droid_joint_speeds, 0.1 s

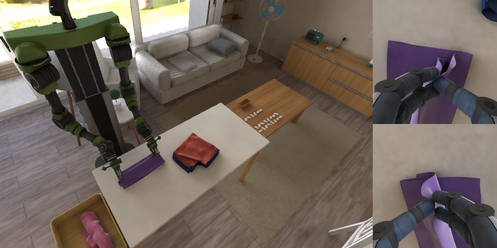R joints -25 -14 95 -43 -36 -126, 461 -108 843, 29 -2 -96, -96 6 -29, 0, tips 0 -10 145, 12 5 147, -12 5 147. L joints -11 -17 97 -32 -28 -142, 459 189 836, 29 4 -96, 95 10 29, 0, tips 0 7 143, 12 -4 146, -12 1 145. Torso joints 756. Base. Camera 1217 -205 2140, -49 45 -75, 62 78 5

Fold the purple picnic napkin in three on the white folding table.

[-0.03, -0.01, 0.00, -0.03, -0.02, 0.05, 1.00, 0.000, 0.000, 0.000, 0.000, 0.000, 0.000, 0.000, 0.000, 0.000, 0.02, 0.01, -0.04, 0.00, 0.04, 0.00, 1.00, 0.000, 0.000, 0.000, 0.000, 0.000, 0.000, 0.000, 0.000, 0.000, 0.000, 0.000, 0.000, 0.00]
